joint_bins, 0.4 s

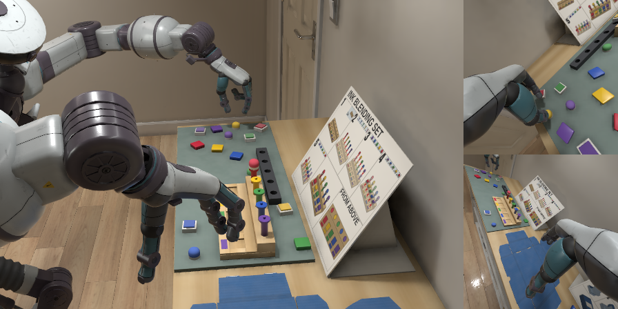R joints 88 112 -35 101 127 -74 -32, 499 -636 291, 0 0 -100, 87 50 0, 119, tips 21 -14 152, 30 130 154, 6 130 155. L joints 126 65 -84 108 80 -59 19, 780 293 89, 2 -1 -100, -90 43 -2, 20, tips 21 -30 154, 23 -86 155, 9 -54 92. Torso joints 281. Base. Camera 443 -1235 763, 18 86 -48, 98 -22 -3

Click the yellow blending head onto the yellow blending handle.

128 128 128 128 128 128 128 255 128 128 128 128 128 128 128 128 128 120 131 127 126 125 136 124 41 128 128 128 128 128 128 128 128 128 128 128 128 128
